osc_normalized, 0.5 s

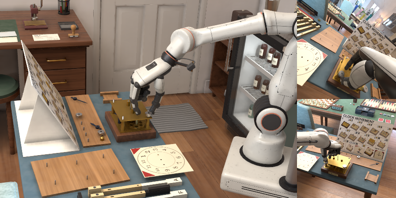R 497 154 106, 1 1 -100, 82 57 2, 16, tips 21 40 177, 21 93 178, 9 62 105, -14 57 94, -30 55 84. Base. Camera 70 1614 913, 25 -86 -45, -95 -31 7

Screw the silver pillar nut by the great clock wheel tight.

[-0.103, -0.067, 0.002, 0.000, 0.000, 0.000, 0.78, 0.007, 0.003, -0.003, 0.000, 0.000, 0.000, 0.000, 0.000, 0.000, 0.000, 0.000, 0.000, 0.000, 0.000, 0.000, 0.000, 0.000, 0.000]
